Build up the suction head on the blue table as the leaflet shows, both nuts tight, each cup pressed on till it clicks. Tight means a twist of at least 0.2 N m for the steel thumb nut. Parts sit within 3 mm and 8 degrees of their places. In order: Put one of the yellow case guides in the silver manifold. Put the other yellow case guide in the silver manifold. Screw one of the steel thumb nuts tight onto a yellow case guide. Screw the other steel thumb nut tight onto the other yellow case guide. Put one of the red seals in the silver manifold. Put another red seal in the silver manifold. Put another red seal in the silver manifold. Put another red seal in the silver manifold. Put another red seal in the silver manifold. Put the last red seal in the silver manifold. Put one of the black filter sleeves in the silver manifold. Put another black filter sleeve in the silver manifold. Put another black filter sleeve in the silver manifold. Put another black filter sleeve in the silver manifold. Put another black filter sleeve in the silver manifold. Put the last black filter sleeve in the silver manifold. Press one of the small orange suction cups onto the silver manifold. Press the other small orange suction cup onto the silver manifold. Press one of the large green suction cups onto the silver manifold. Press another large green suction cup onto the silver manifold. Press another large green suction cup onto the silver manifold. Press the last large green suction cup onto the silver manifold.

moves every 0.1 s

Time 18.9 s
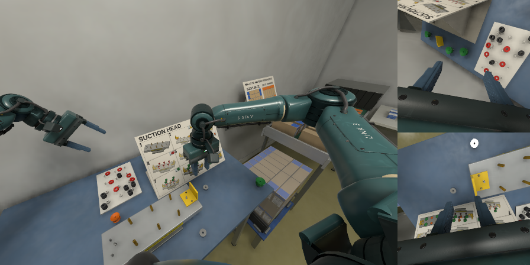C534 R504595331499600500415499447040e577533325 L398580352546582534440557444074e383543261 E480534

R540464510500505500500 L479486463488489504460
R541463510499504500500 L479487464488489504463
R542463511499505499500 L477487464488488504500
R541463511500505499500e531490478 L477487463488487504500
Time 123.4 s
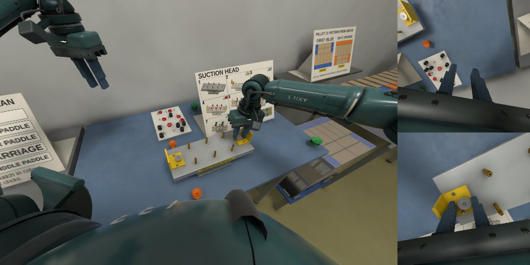C546 R541601341499600500402499482029e594534287 L427546342499600500403499523028e382524292 E515546

R500500500500462500500
R500500500500476499500
R500500500500488499500
hold
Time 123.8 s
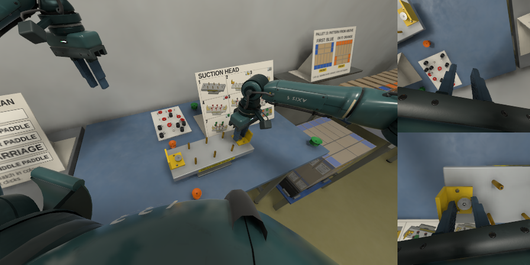C546 R541601341499600500418499443029e594534288 L427546342499600500403499523028e382523292 E515546

hold
R500500500500500500471
hold
hold
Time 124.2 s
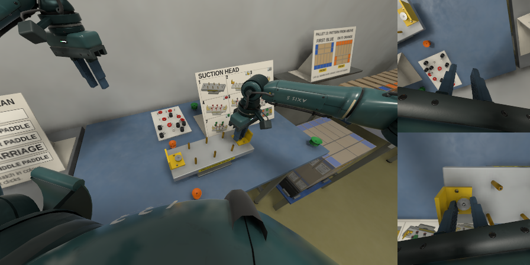C546 R541601340499600500418499443024e594535288 L427546342499600500403499523028e382524292 E515546

hold
R501500501500504500500
R501499501500522500500
R501499501500541500500
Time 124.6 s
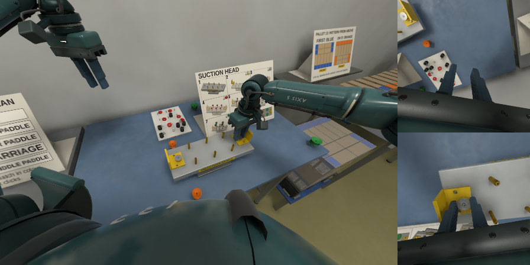C546 R541601340499600500411499455024e594535288 L427546342499600500403499523028e382523292 E515546

R501499501501549500500
R501499501501551500500
R501499501500551500500e499494500
R501499501500551500500
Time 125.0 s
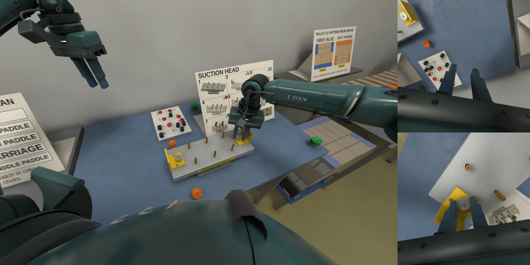C546 R541601340499600500407499537024e593533288 L427546342499600500403499523028e382523292 E515546

R501499501501551500500
R501499501501551500500
R501499501500551500500
R501499501500550500500
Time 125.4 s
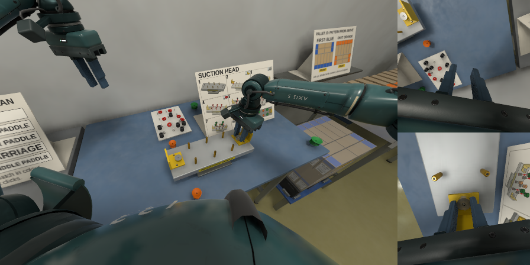C546 R542601340500600501458499591024e593532288 L427546342499600500403499523028e382523292 E515546

R501499501500550500500
R501499501501551499500
R501499501500551499500
R501499501500550500500e499494500
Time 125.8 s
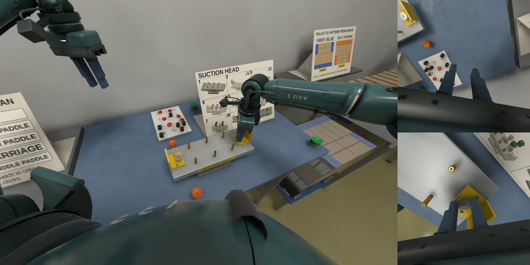C546 R541601339501600500524499597024e593532288 L427546342499600500403499523028e382523292 E515546

R501499501501550500500
R501499501501551500500
R501499501500551500500
R501499501500550500500
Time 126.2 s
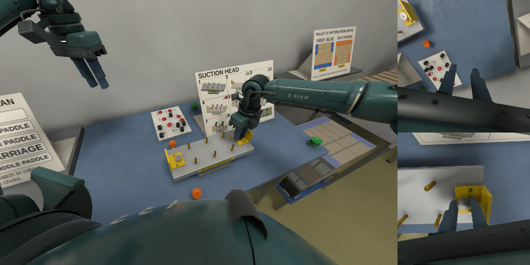C546 R541601339501600500589500546024e593530288 L427546342499600500403499523028e382523292 E515546

R501499502500551499500
R501499501500547499500
R501499501500529500500
R501499501501511500500
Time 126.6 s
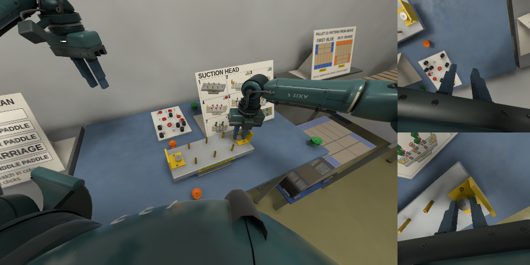C546 R541601339501600499600499493023e592529288 L427546342499600500403499523028e382523292 E515546

hold
hold
R501499501500522500500e498493500
R501499501500543500500
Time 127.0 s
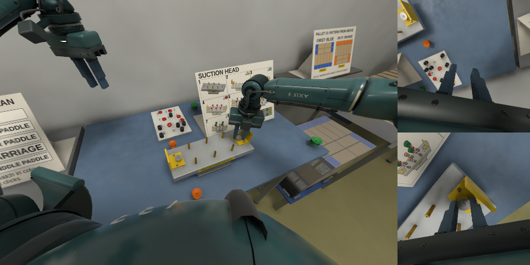C546 R541601339500600499598499480023e592528288 L427546342499600500403499523028e382523292 E515546

R501499501500551500500
R501499501500552500500
R501499501500552499500
R501499501500552499500
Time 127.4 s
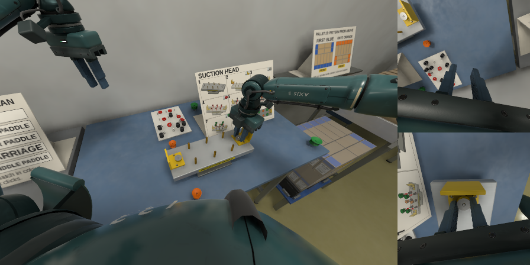C546 R540601340500600499548499412023e592526288 L427546342499600500403499523028e382523292 E515546

R501499501500552500500
R501499501500549500500
R501499501500530500500
R501499501500511500500
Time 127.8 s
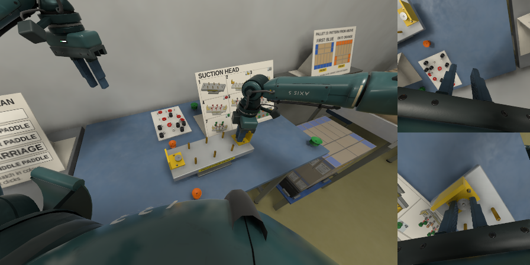C546 R540601340499600499495499400023e591525288 L427546342499600500403499523028e382523292 E515546

hold
hold
R500499501500522500500
R500499501500540500500
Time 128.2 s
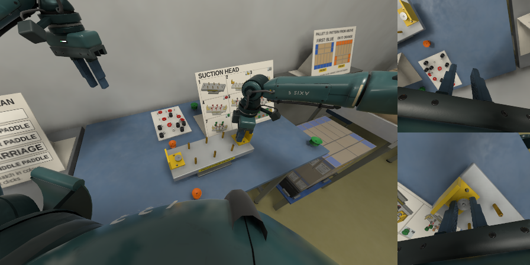C546 R541601340499600499472499404023e591524288 L427546342499600500403499523028e382523292 E515546

R500499501500529500500
R500499501500511500500
hold
hold
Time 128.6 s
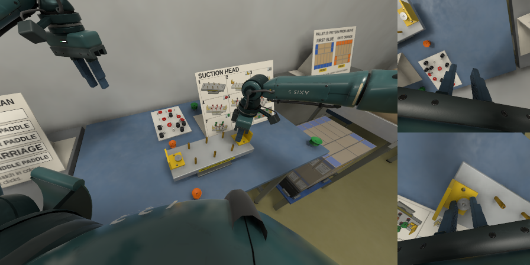C546 R541601340499600499457499410024e591524288 L427546342499600500403499523028e382523292 E515546

R501499501501501499515
R501499501501501499505
R500500500500497500500
R499500500499477500500e499500500
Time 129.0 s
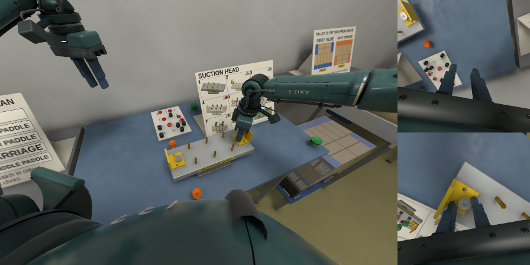C546 R541601341499600500462499407029e591523288 L427546342499600500403499523028e382523292 E515546

R500500500500457500500
R500500500500448500500
R500501500500447500500
R500500500500446500500
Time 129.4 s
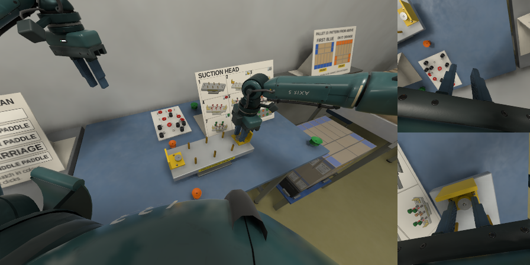C546 R540601340500600499528499404029e591525288 L427546342499600500403499523028e382523292 E515546

R500500500500446500500
R500500500500446500500
R500500500500446500500
R500500500500446500500
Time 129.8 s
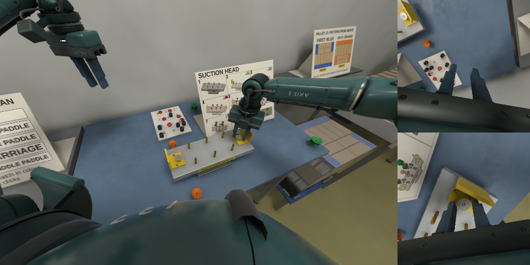C546 R541601340500600499590499456029e592528288 L427546342499600500403499523028e382523292 E515546

R500500500500446500500e500500500
R500500500500446500500
R500500500501446500500
R500501500500446500500
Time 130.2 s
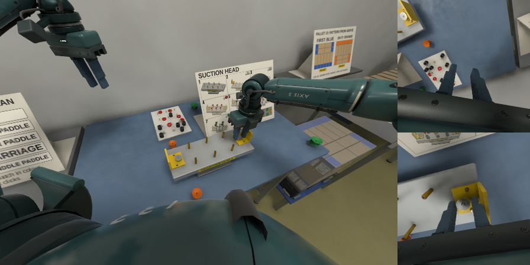C546 R541601339501600500589499545029e593529288 L427546342499600500403499523028e382523292 E515546

R500500500500446500500
R500500500500446500500
R500500500500446500500
R500500500500447500500
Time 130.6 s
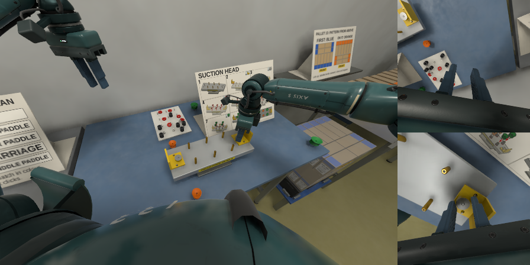C546 R541601340501600501538499593029e593531288 L427546342499600500403499523028e382523292 E515546

R500500500500449500500
R500500500500461500500
R501500500500476500500
R501500500500488500500
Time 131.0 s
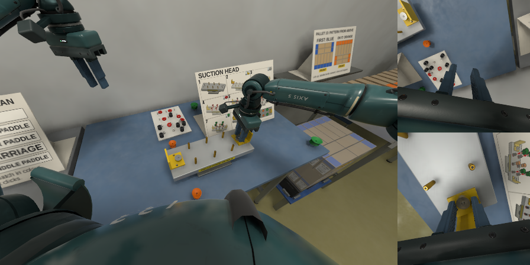C546 R542601340500600501480499598029e593532287 L427546342499600500403499523028e382523292 E515546

R500500500
hold
R499500500500501500471
hold
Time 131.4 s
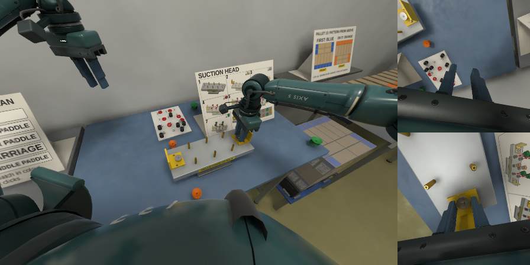C546 R542601340500600501477499597028e593533287 L427546342499600500403499523028e382523292 E515546

hold
R500500501
R500500501500502500500
R500500501500514500500e499495500
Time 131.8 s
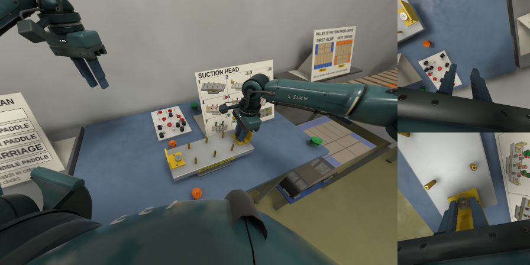C546 R542601340500600501478499598024e593533288 L427546342499600500403499523028e382523292 E515546

R500500501500526500500
R500500501500520500500
hold
R500500501501502500500
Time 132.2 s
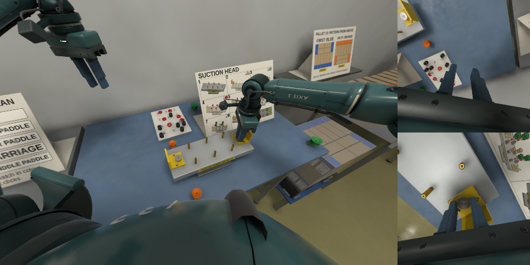C546 R542601340501600501502499600025e593531288 L427546342499600500403499523028e382523292 E515546

hold
hold
R499500501500522500500
R499500501500539500500
